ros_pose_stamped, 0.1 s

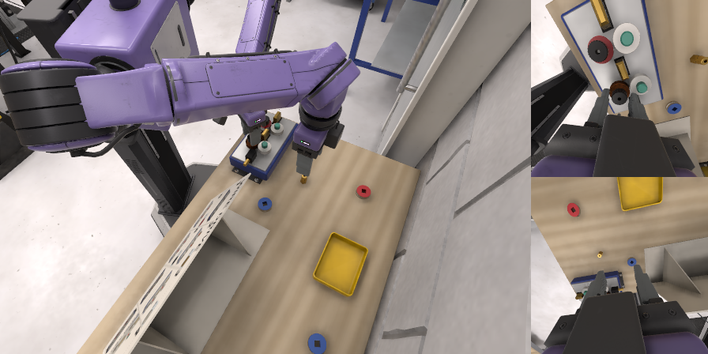R 499 -272 1064, 0 0 -100, -36 -93 0, 51. L 339 -106 917, 0 0 -100, 60 -80 0, 36. Base. Camera 461 -618 1549, -9 51 -85, 99 13 -2
right_pose: {position: {x: 0.4987, y: -0.2722, z: 1.0635}, orientation: {x: 0.983, y: -0.184, z: -0.001, w: 0.000}}
right_gripper: {position: 0.0509}
left_pose: {position: {x: 0.3390, y: -0.1058, z: 0.9171}, orientation: {x: -0.948, y: -0.319, z: -0.001, w: 0.001}}
left_gripper: {position: 0.0363}
base: {forward: 0.0000, left: 0.0000, turn_left: 0.000}

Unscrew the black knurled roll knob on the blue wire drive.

right_pose: {position: {x: 0.4985, y: -0.2723, z: 1.0636}, orientation: {x: 0.983, y: -0.184, z: -0.001, w: 0.000}}
left_pose: {position: {x: 0.3391, y: -0.1060, z: 0.9160}, orientation: {x: -1.000, y: -0.019, z: -0.001, w: 0.000}}
